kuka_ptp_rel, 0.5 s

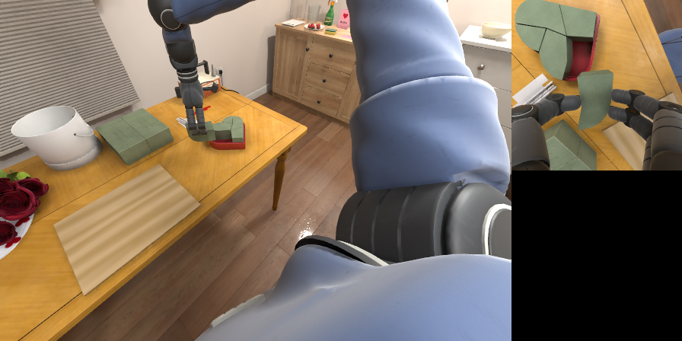R joints 126 39 -126 110 -69 21 4, 726 -257 898, -1 1 -100, -88 47 1, 42, tips 0 -35 159, 15 29 161, -15 29 161. Torso joints 530. Camera 118 -53 1343, 53 -40 -75, -60 -80 0

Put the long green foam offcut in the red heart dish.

PTP_REL {A1 -0.13, A2 4.56, A3 -2.54, A4 -1.60, A5 -0.85, A6 -1.90, A7 1.28}
GRIP(27.5)
SET_torso({t1 0.8})
